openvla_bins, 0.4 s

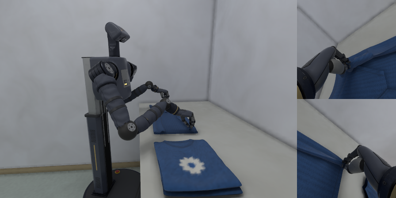R 266 169 996, 34 91 23, 94 -34 -5, 0, tips 18 39 125, 22 52 126, 8 49 126, -13 47 121, -27 49 110. L 169 12 1448, 33 89 30, -91 39 -16, 0, tips 15 -41 124, 22 -54 126, 5 -50 125, -12 -47 121, -27 -49 110. Base. Camera 447, -2 -97 -23

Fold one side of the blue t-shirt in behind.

126 131 128 127 129 126 0 128 128 128 128 128 128 128 128 128 128 128 128 128 128 128 122 135 129 128 125 127 0 128 128 128 128 128 128 128 128 128 128 128 128 128 128 128 128 128 128
